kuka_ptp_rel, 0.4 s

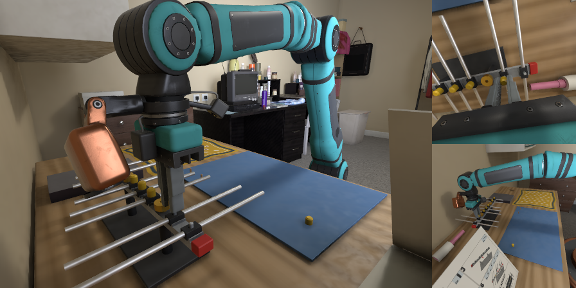R joints 3 26 74 0 80 8, 910 -49 128, 0 0 -100, 19 98 0, 14. Base. Camera 1112 200 303, -75 -60 -27, -62 79 -3

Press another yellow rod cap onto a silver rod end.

PTP_REL {A1 -0.09, A2 0.13, A3 0.18, A4 0.00, A5 -0.31, A6 0.09}
GRIP(0.0)
